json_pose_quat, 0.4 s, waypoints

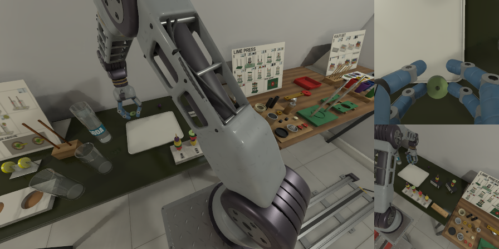R 838 253 77, -24 0 -97, 0 100 0, 26, tips 18 -21 146, 18 21 146, -18 23 147, -18 -22 147. Base. Head -21 48. Camera 305 162 519, 62 -24 -75, -36 -93 0
{"arm": {"position": [0.838, 0.253, 0.077], "rotation": [0.119, 0.000, -0.993, -0.001], "gripper": 0.026, "thumb": [0.018, -0.021, 0.146], "index": [0.018, 0.021, 0.146], "middle": [-0.018, 0.023, 0.147], "ring": [-0.018, -0.022, 0.147]}, "base": [0.000, 0.000, 0.000], "head": [-0.369, 0.844]}

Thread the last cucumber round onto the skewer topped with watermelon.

{"arm": {"position": [0.775, 0.181, 0.103], "rotation": [0.120, 0.001, -0.993, 0.000], "gripper": 0.025, "index": [0.018, 0.021, 0.147], "middle": [-0.018, 0.017, 0.145], "ring": [-0.018, -0.016, 0.146]}}
